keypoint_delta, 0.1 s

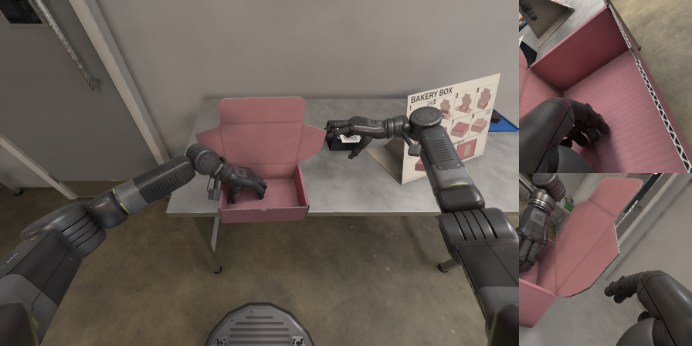R 253 457 501, -48 86 15, -82 -50 26, 96, tips 15 -12 123, 23 105 124, 6 106 125, -10 40 66, -21 39 60. L -40 581 386, 1 100 1, -98 1 -21, 75, tips 17 0 124, 21 -90 125, 4 -89 124, -13 -91 122, -27 -91 109. Base. Head 0 48. Camera 1398, 0 76 65, 100 0 0

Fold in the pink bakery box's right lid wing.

R483501486500500501499500501t500500500i499500500m500500500r500500500l500500500 L497513499505500500496499499t499497501i500501500m500499501r500500500l500498500 B500500500 E499499
